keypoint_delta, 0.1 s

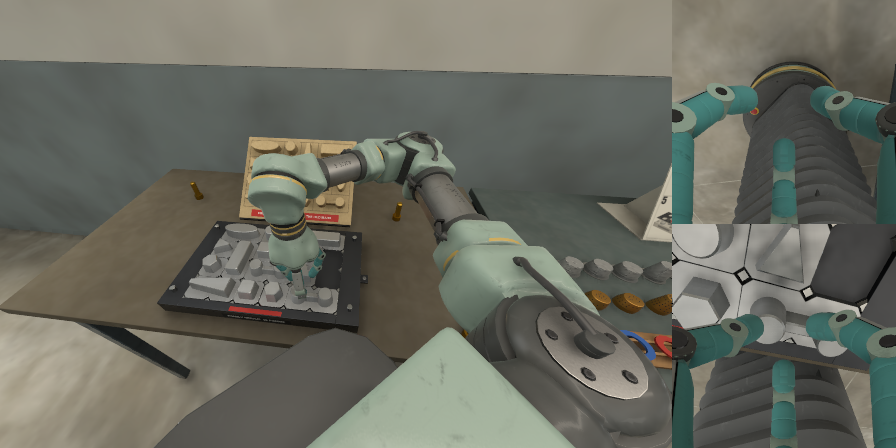R -73 421 271, 4 100 -3, 94 -5 -35, 36, tips 0 -25 145, 22 13 146, -23 13 147. L -502 407 -6, 0 100 0, -24 0 97, 43, tips 0 30 146, 26 -15 146, -26 -15 146. Base. Camera 491, 0 69 73, 100 0 0

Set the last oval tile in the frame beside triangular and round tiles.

R551494532494500498505501504t500498501i501501500m499501500 L501500500498499505500499496t500500500i500500500m500500500 B500500500
